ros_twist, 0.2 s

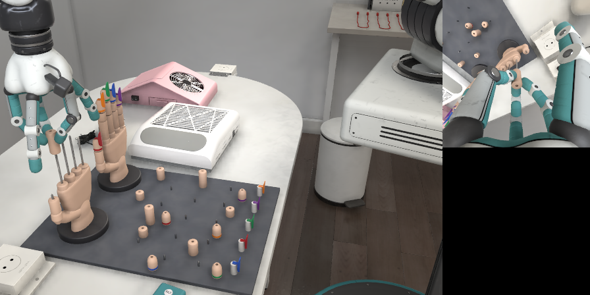R 578 473 237, 0 0 -100, 96 27 0, 11, tips 0 -12 145, 89 -29 145, 8 12 146, -9 11 146, -89 -29 145. Camera -13 907 598, 44 -74 -50, -86 -51 -1

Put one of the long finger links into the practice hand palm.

twist: {linear: {x: 0.002, y: 0.003, z: -0.004}, angular: {x: 0.00, y: 0.00, z: 0.00}}
gripper: {position: 0.010}
thumb: {thumb_x: 0.000, thumb_y: 0.000, thumb_z: 0.000}
index: {index_x: 0.000, index_y: 0.000, index_z: 0.000}
middle: {middle_x: 0.000, middle_y: 0.000, middle_z: 0.000}
ring: {ring_x: 0.000, ring_y: 0.000, ring_z: 0.000}
little: {little_x: 0.000, little_y: 0.000, little_z: 0.000}
